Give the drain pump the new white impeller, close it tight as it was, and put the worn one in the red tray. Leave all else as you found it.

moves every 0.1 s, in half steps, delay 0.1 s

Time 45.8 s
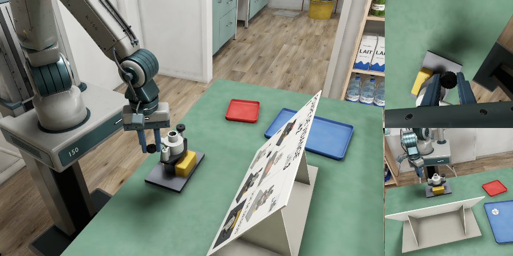C535 R468629409502600498400502493025e412506435

R484510471500532500500
R483512470500536500500
R483514470500538500500
R487514471500538500500
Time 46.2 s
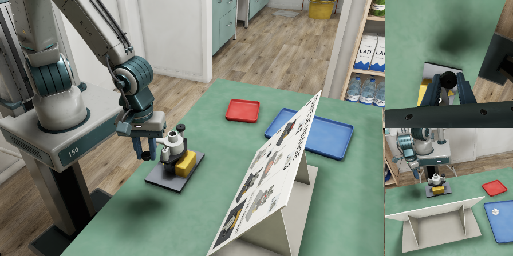C535 R464632404502600498401502515025e412507433

R488512473499536501500
R489512477499536501500
R491514481500536500500
R491518484500538500500
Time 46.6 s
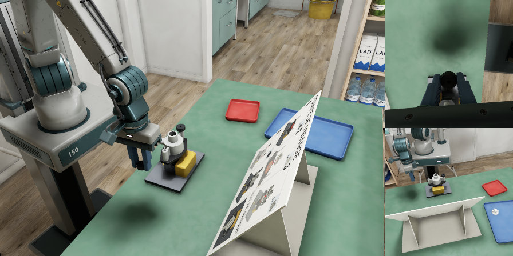C535 R461634398500600497409502541025e414508430

R492520486500538500500
R493520490500538500500
R496522493500536500500
R496524496500536500500
